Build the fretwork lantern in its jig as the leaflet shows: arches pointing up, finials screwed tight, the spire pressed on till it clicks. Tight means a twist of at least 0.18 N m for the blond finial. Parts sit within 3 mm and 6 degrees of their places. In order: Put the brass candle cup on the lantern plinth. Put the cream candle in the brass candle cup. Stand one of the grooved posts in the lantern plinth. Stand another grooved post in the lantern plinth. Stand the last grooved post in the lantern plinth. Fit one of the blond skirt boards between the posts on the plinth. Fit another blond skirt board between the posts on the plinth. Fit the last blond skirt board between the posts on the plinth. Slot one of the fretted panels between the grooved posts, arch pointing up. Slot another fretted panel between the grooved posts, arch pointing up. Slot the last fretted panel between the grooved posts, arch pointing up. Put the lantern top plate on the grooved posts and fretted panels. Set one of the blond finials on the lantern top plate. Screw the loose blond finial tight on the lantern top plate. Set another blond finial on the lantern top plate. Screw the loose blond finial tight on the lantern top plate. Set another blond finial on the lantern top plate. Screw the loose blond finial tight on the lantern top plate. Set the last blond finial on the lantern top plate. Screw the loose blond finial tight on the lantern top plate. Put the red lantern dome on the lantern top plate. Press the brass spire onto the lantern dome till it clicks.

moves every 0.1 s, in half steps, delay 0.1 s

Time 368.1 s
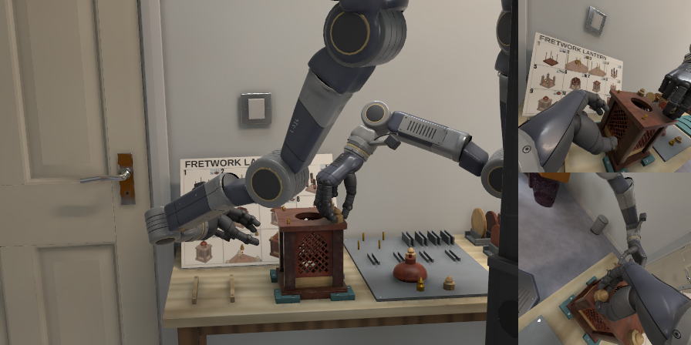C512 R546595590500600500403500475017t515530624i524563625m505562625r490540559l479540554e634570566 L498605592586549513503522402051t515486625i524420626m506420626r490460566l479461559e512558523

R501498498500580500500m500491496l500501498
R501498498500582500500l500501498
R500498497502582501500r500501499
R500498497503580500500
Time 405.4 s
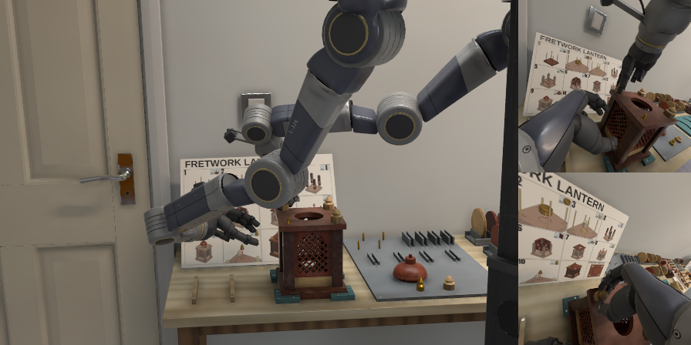C512 R517594616500600500560500580018t513530624i523564625m505562624r490542556l478542551e577540577 L498606592586549514503522402051t515486625i524420626m506420626r490460566l479461559e512558523

Rt503510497i499495499m500496499
R503498500498496499500t499500500i500499500m500500501
R503498500498478499500t500499500i500501500m500502500
R503500500500454500500t500498500i500503500m500503500
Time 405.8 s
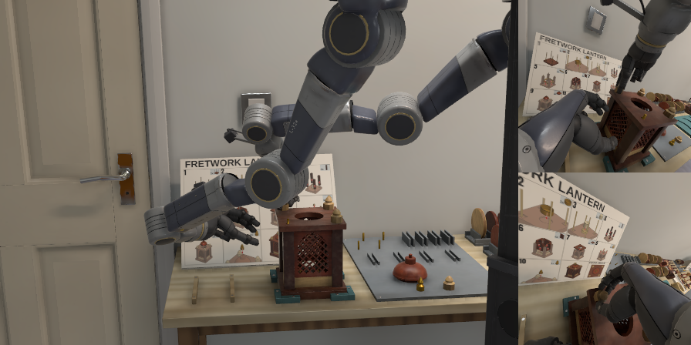C512 R516594616500600500554500584021t513528624i523564625m505563625r490542556l478542551e579542577 L498606592586549513503522402051t515486625i524420626m506420626r490460566l479461559e512558523

R504500498499426502500t501497500i500504500m500504499
R505500497498404499500t501495500i500505500m500506500r500499502l500499502e590568524
R507500498498394499500t501495500i500504500m501505500r501497503l500499504
R504500498500392500500t501497500r500499506l500499503
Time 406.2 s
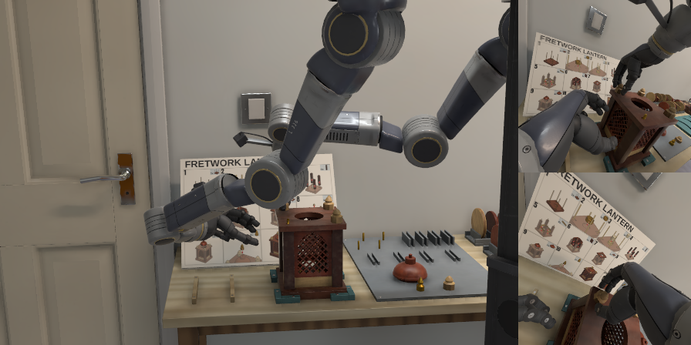C512 R517595616500600500491501600031t514523624i523570625m505570625r490541558l478541553e597556581 L498606592586549514503522402051t515486625i524420626m506420626r490460566l479461559e512558523

R503500497500392500500t501499500m501502500r500499504l501499505
R503500497499394502500
R503498500499396502500r500500502l501499504
R502496501500396503500r500500502l500500502
